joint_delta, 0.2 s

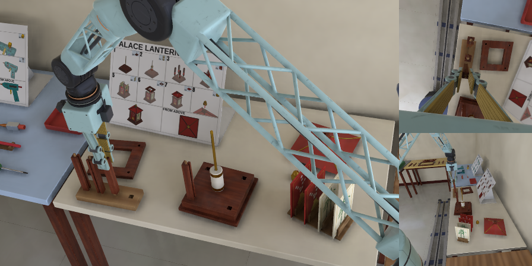R joints 20 57 78 0 45 -24, 905 -324 180, 0 0 -100, 6 -100 0, 19. Torso joints 235. Base. Camera 166 568 1318, 31 -65 -70, -94 -34 -10

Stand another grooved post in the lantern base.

R503466540500495502481 B500500500
